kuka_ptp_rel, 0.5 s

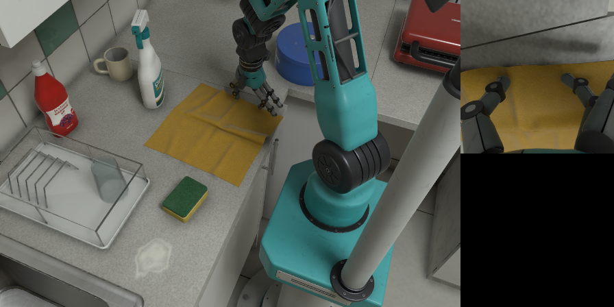R joints 35 25 128 1 27 153, 317 -213 23, -1 0 -100, -99 14 1, 58, tips 0 -39 122, 19 85 110, 0 33 123, -19 86 108. Camera 47 579 833, 24 -58 -78, -92 -39 0

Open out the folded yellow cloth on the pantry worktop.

PTP_REL {A1 -0.05, A2 0.59, A3 0.35, A4 0.00, A5 -0.94, A6 0.06}
GRIP(51.5)
SET_thumb({thumb_x 0.0, thumb_y 2.5, thumb_z 0.0})
SET_middle({middle_x 0.0, middle_y -2.8, middle_z -0.3})
